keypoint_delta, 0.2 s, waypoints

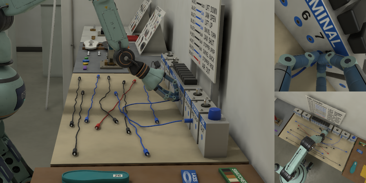R 159 499 1692, 80 59 8, 37 -38 -85, 0, tips 0 -9 144, 1 1 140, -8 7 145. Base. Camera 1344, 1 28 96, 100 -2 0

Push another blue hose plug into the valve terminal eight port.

R503500501499501501499501501t500510494i493495495m515488489 B500500500
